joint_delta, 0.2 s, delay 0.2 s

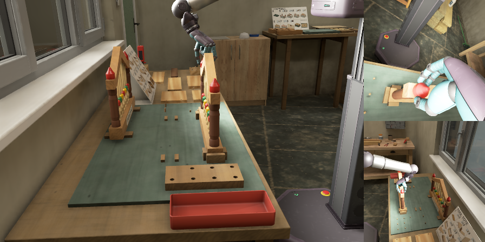R joints 38 92 65 55 122 -94 34, 561 -115 263, 9 -4 -99, -92 39 -10, 27, tips 15 23 124, 25 64 125, 5 67 125, -10 43 56, -22 42 51. Torso joints 929. Base. Camera 678 1236 510, -1 -94 -35, -100 2 -3

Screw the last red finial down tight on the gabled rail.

R501500500502499502500519t500492500i498513500m500511500r500498507l501498505 B500500500
